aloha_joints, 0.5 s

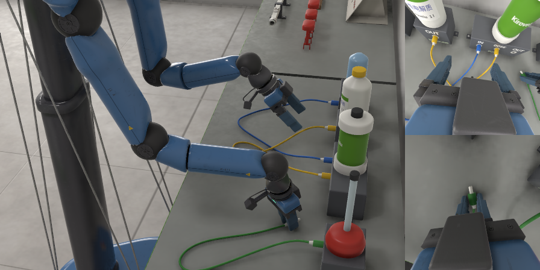R joints -5 16 70 10 -74 -38, 577 -135 815, 21 18 -96, 66 -75 0, 23. L joints -11 -2 113 -8 -69 11, 561 151 975, 68 0 -73, 0 -100 0, 94. Torso joints 759. Base. Camera 663 -1331 1909, -22 80 -56, 97 24 -3
[-0.193, -0.030, 1.969, -0.142, -1.205, 0.196, 1.00, -0.089, 0.286, 1.227, 0.170, -1.288, -0.659, 0.24, 0.759, 0.000, 0.000, 0.000]

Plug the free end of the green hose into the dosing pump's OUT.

[-0.193, -0.031, 1.970, -0.141, -1.205, 0.196, 1.00, -0.092, 0.279, 1.285, 0.167, -1.337, -0.648, 0.00, 0.759, 0.000, 0.000, 0.000]
